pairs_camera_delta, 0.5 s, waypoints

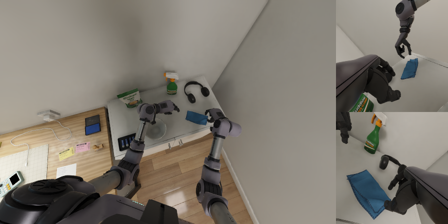R 278 34 794, -11 24 96, -11 -97 23, 16, tips 15 24 124, 22 68 126, 5 43 74, -11 40 66, -27 38 59. L 43 -3 781, 45 20 87, -85 40 35, 25, tips 15 -19 125, 23 -74 126, 5 -44 74, -11 -40 66, -27 -37 60. Base. Camera 870, 0 -36 -93

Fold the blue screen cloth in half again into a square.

R: position x=-14 y=+14 z=+34 rotation rx=-8.2 ry=+2.1 rz=+2.8 grip=-11 thumb thumb_x=+0 thumb_y=+9 thumb_z=-2 index index_x=-1 index_y=-9 index_z=-3 middle middle_x=+0 middle_y=+0 middle_z=-3 ring ring_x=+0 ring_y=+0 ring_z=-3 little little_x=+0 little_y=+0 little_z=-2 | L: position x=+0 y=+0 z=+0 grip=+1 thumb thumb_x=+0 thumb_y=-1 thumb_z=+0 index index_x=+0 index_y=+0 index_z=+0 middle middle_x=+0 middle_y=+0 middle_z=+0 ring ring_x=+0 ring_y=+0 ring_z=+0 little little_x=+0 little_y=+0 little_z=+0 | base forward=+0 left=+0 turn_left=+0.0
